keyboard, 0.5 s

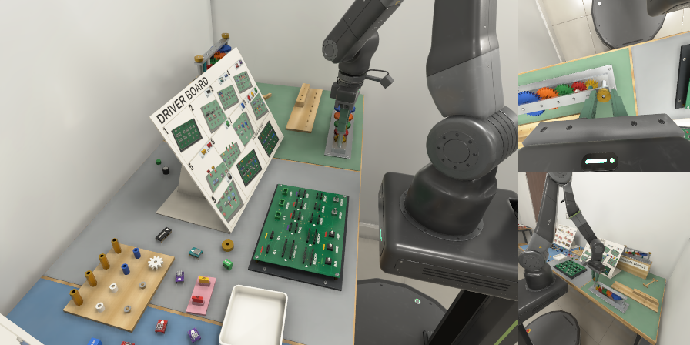R 238 478 828, 0 100 0, -39 0 -92, 25. Camera 1372, 0 62 79, 100 -1 0

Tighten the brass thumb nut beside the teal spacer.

> q3 z10
